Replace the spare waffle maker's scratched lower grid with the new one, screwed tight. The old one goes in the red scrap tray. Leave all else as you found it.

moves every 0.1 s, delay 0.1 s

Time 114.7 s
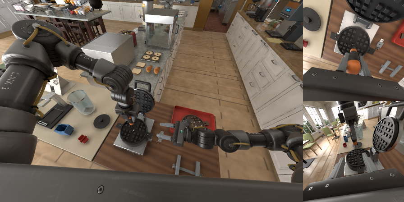C551 R510628302409528529531500595054e635594278 L470631318498600500597502474029e419533329

L499502498499565500500
L498502498499566500500
L498502498499566500500e497498500
L498502499499566500500
L498502499499566500500
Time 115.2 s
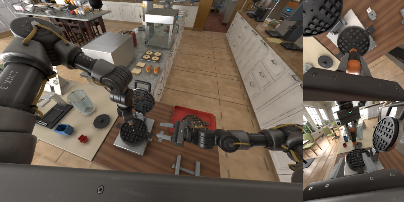C551 R510628302409528529531500595054e635594278 L470631317499600502521502402029e419532329

L498502500499565500500e497500499
L498502500500565500500
L498502500500566500500
L498502500500565500500e496500499
L499502501500566501500
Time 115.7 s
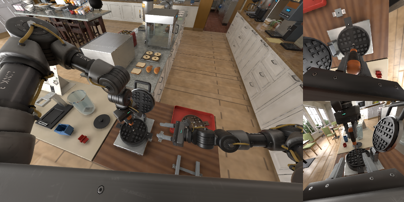C551 R510629302409528529531500595054e635594278 L469631317501600502422502437029e417531328

L499502501500561501500
L499498501500541501500
L499494501500514500500
L499493500500480500500e501492498
L500496498500454500500e504494499
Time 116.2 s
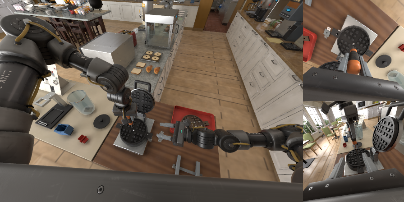C551 R510628302409528529531500595054e635594278 L469630318502600501400502497029e416530327

L501499498500439500500e504499501
L502499499500436500500
L502500500500436500500
L501500499500436500500e504501501
L502500499500437499500
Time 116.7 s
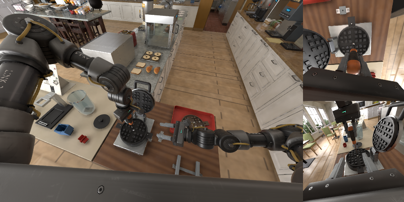C551 R510629302409528529531500595054e635594278 L469629317500600502450501413029e418530328

L502499500500436500500e505497500
L502500500500435500500
R500500500 L501500501500436500500
L501500501501436500500
L500499501500436500500e501501500
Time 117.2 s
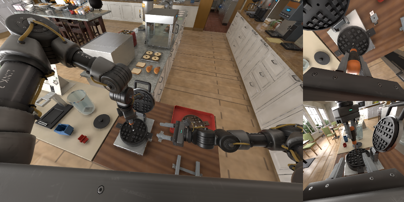C551 R510628302409528529531500595054e635594278 L470629317499600501554501416029e419530328

L500500501500436500500
L500500501500435500500
L500500501500436500500
L500499501500436500500e496502500
L499499502500436500500
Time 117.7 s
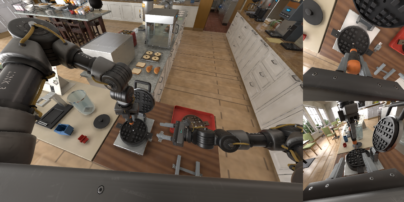C551 R510628302409528529531500595054e635594278 L470629318499600499600501509029e418532328

L499500501500436500500
L499500501500435500500e496502499
L498500500500436500500
L498499500500435500500
L498500499500439500500
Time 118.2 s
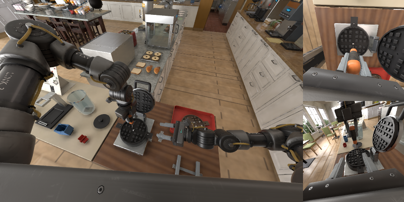C551 R510628302409528529531500595054e635594278 L470629319500600499548501587029e416532328

L499504500500460500500
L500508500500487500500
L501507500500521500500e505502501
L501504500500547500500e505498501
L502502500500562500500e507496501
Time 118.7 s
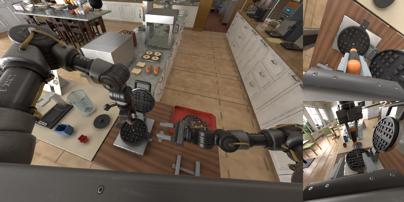C551 R510628302409528529531500595054e635594278 L469631318501600498503502600029e415535328

L502502500500564500500
L501502499500564500500
L501502499499565499500e505498500
L501502499500566500500
L501502498500566500500
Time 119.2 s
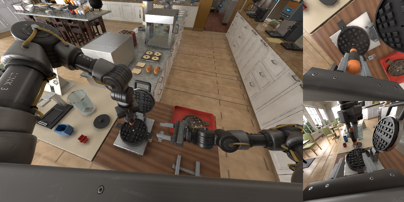C551 R510629302409528529531500595054e635594278 L470631318499600499593502537029e418533329

L500502498500566500500e505498500
L500502499499565500500
L499502499499564500500
L499502498499564500500e501498500
L498502498499565500500
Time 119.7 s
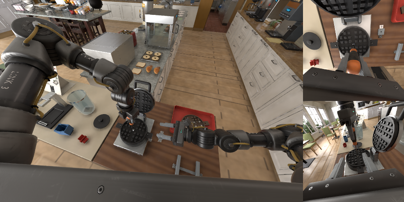C551 R510628302409528529531500595054e635594278 L470631318498600501576502434029e420532329

L498502498499566500500
L498502499499565500500e499499499
L498502499499564500500
L498502500499565500500
L498502500500566500500
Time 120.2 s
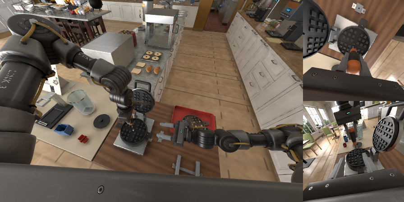C551 R510628302409528529531500595054e635594278 L469631317499600502477502403029e420530328

L498502500500566500500e497499499
L498502500500565500500
L498502501500565500500
L499502501500561501500
L499502501500541501500e501499500
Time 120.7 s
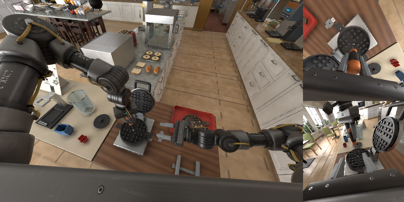C551 R510628302409528529531500595054e635594278 L469631317502600502403502475029e417530328

L500502501500519501500
hold
L499502500500501500500
hold
L499502500
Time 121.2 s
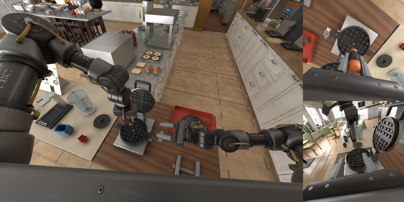C551 R510628302409528529531500595054e635594278 L469631318502600501400502501029e417529328

L500500500
L500495500
L500493500500487500500
L501494499500464500500
L501498498500444500500e504498501
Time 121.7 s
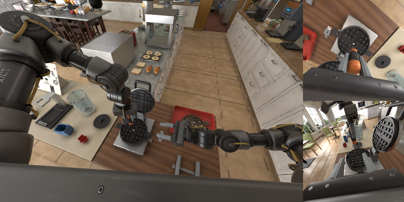C551 R510628302409528529531500595054e635594278 L469630317502600501400502497029e417528327

L502500498500437500500
L502500499500435500500
L502500500500436500500e505501501
L502499500500436500500
L501499500500436500500
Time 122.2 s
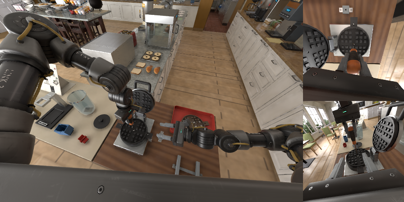C551 R510629302409528529531500595054e635594278 L470630317500600502460502408029e419529328

L501500500500436500500e504500500
L501500501500435500500
L501500501500436500500
L501499502501436500500
L501500502501436500500e500502501
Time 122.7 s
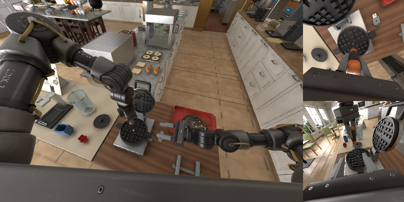C551 R510628302409528529531500595054e635594278 L470629317498600500562501422029e420529328

L500500502500435500500
L499500501500436500500
L499500501500436500500e495504500
L499500501500435500500
L499499501500436500500e496501499
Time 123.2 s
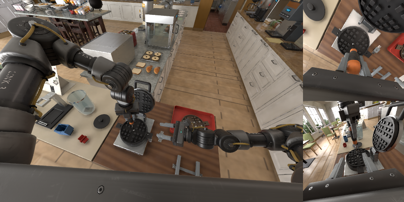C551 R510628302409528529531500595054e635594278 L470629318499600499598502519029e419531328

L499499501500435500500
L498499501500436500500
L498500500500436500500e492505500
L498500499500436500500
L499503499500449500500e498502500
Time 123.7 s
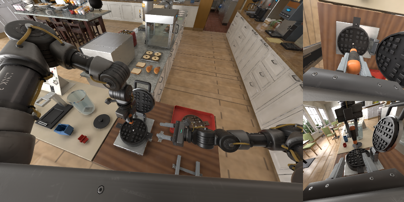C551 R510628302409528529531500595054e635594278 L469629319500600498528501596029e416533328

L499507499500472500500
L500508500500504500500
L501504500500535500500
L502502501500555500500
L502502500500564500500
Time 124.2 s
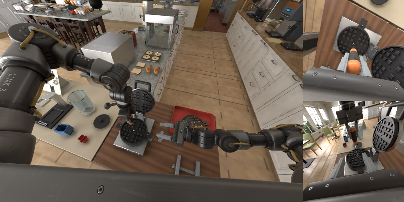C551 R510628302409528529531500595054e635594278 L469631319500600498512502599029e415535328

L502502500500566500500e507496501
L501502499500565499500
L501502499500565499500
L501502499500565499500e507497500
L501502499500565500500
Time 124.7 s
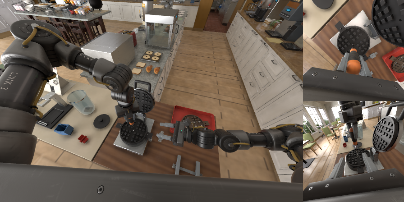C551 R510628302409528529531500595054e635594278 L470631318498600499596502526029e418533329

L501502498500566500500
L500502498500565499500
L500502499500566499500e502498499
L499502499499565499500
L499502498500565499500
